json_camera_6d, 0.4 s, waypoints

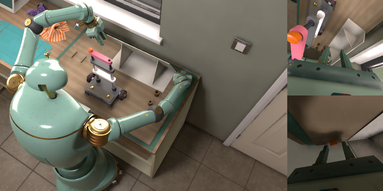R 255 -143 1695, 15 -35 93, -98 -17 9, 44. L -224 -303 1426, 32 53 79, 20 -85 49, 34. Base. Camera 2248, 0 -48 -88
{"right": {"position": [0.255, -0.143, 1.695], "rotation": [-0.130, 0.921, 0.367, -0.981, -0.174, 0.089], "gripper": 0.044}, "left": {"position": [-0.224, -0.303, 1.426], "rotation": [-0.924, -0.003, 0.381, 0.204, -0.849, 0.487], "gripper": 0.034}, "base": [0.000, 0.000, 0.000]}

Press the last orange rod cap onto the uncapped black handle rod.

{"right": {"position": [0.255, -0.140, 1.701], "rotation": [-0.138, 0.923, 0.360, -0.979, -0.182, 0.092], "gripper": 0.044}, "left": {"position": [-0.224, -0.303, 1.427], "rotation": [-0.926, 0.003, 0.376, 0.195, -0.851, 0.487], "gripper": 0.034}, "base": [0.000, 0.000, -0.001]}
